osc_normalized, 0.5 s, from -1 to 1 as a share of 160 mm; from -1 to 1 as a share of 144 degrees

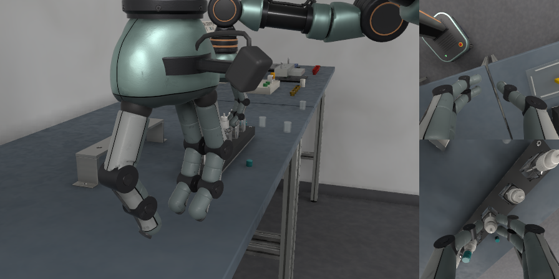R 391 -292 932, 0 -1 -100, -89 -45 0, 22, tips 0 -19 146, 12 20 146, -12 20 146. L 421 333 1013, 0 0 -100, 60 80 0, 26, tips 0 22 146, 12 -21 146, -12 -21 147. Base. Camera 374 656 1164, 5 -96 -28, -100 -5 0

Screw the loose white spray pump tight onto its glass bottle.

[-0.014, 0.004, 0.004, 0.000, 0.001, 0.414, 0.61, 0.000, -0.007, 0.000, 0.000, 0.000, 0.000, 0.000, 0.002, 0.007, 0.000, 0.000, 0.000, 0.000, 0.000, 0.000, 0.59, 0.000, 0.000, 0.000, 0.000, 0.000, 0.000, 0.000, 0.000, 0.000, 0.000, 0.000, 0.000]
